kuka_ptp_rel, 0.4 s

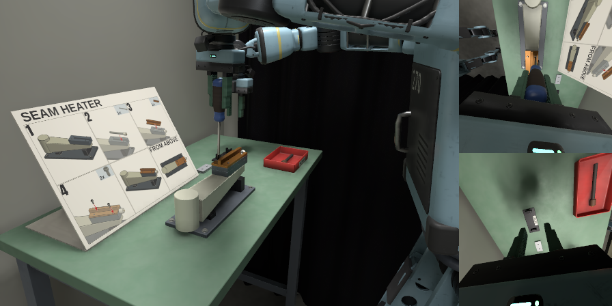R joints 100 36 -105 60 -81 80 -61, 578 -338 1010, 0 0 -100, -99 12 0, 36. L joints 106 5 -95 69 -80 89 136, 499 -11 1107, 1 0 -100, 95 -30 1, 29. Torso joints 520. Base. Camera 206 681 1239, 34 -88 -33, -93 -36 1

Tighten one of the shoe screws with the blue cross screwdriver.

R: PTP_REL {A1 0.03, A2 -0.04, A3 0.01, A4 -0.09, A5 0.01, A6 0.02, A7 -0.05}
L: PTP_REL {A1 -0.34, A2 -0.04, A3 0.11, A4 -0.01, A5 -0.45, A6 0.01, A7 -5.85}
L: GRIP(0.2)
